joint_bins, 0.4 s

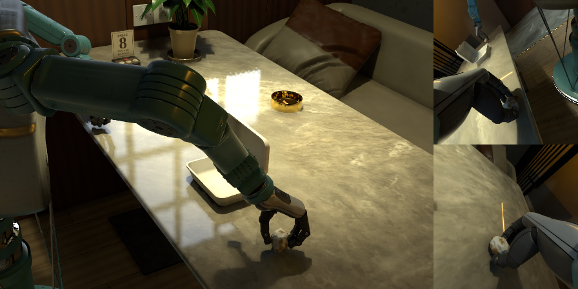R joints -55 120 22 102 34 -39 109, 525 -460 32, 2 -1 -100, 87 -49 2, 32, tips 15 15 124, 21 61 125, 4 62 125. L joints 63 75 -85 124 86 -36 -36, 365 224 25, 1 -2 -100, -26 96 -2, 26, tips 15 -16 124, 21 -57 126, 4 -57 125. Torso joints 230. Camera -55 -1133 766, 45 74 -50, 86 -50 3

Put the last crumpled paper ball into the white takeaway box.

186 122 94 147 152 158 64 42 128 129 128 128 127 128 128 128 128 151 127 140 158 96 104 196 27 128 128 128 128 129 128 128 128 128 127
